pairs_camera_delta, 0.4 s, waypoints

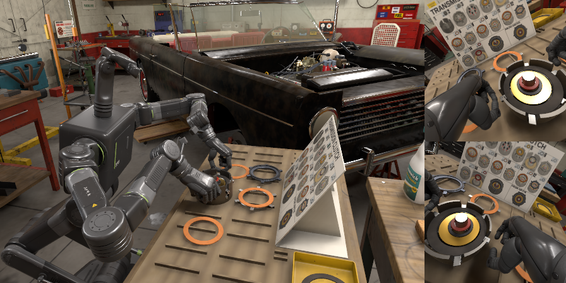R -20 191 1042, 10 78 61, 96 9 -27, 12, tips 17 26 106, 18 62 108, 6 43 74, -10 40 66, -21 39 60. L 31 123 1198, -5 99 16, -96 -9 27, 0, tips 17 -40 106, 19 -50 107, 7 -44 68, -10 -41 60, -21 -41 55. Base. Camera 642, -3 -92 -40

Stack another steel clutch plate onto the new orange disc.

R: position x=+0 y=+0 z=+0 grip=-10 thumb thumb_x=+0 thumb_y=+6 thumb_z=+0 index index_x=+0 index_y=-8 index_z=+0 middle middle_x=+0 middle_y=+0 middle_z=+0 ring ring_x=+0 ring_y=+0 ring_z=+0 little little_x=+1 little_y=+0 little_z=+0 | L: position x=+0 y=+0 z=+0 thumb thumb_x=+1 thumb_y=-2 thumb_z=-2 index index_x=+1 index_y=+2 index_z=-1 middle middle_x=+0 middle_y=+0 middle_z=+1 ring ring_x=-1 ring_y=+1 ring_z=+1 little little_x=+0 little_y=+0 little_z=+0 | base forward=+0 left=+0 turn_left=+0.0
